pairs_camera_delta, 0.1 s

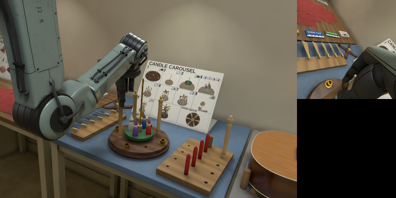R -103 6 954, -8 92 38, -17 -39 90, 8, tips 20 36 149, 22 72 150, 8 54 76, -14 51 67. Base. Camera 527, 7 -94 -34

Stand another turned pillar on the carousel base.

position x=+0 y=-1 z=+0 grip=+5 thumb thumb_x=+0 thumb_y=-5 thumb_z=+0 index index_x=-1 index_y=+6 index_z=+0 middle middle_x=+0 middle_y=-1 middle_z=+1 ring ring_x=+0 ring_y=+0 ring_z=+1
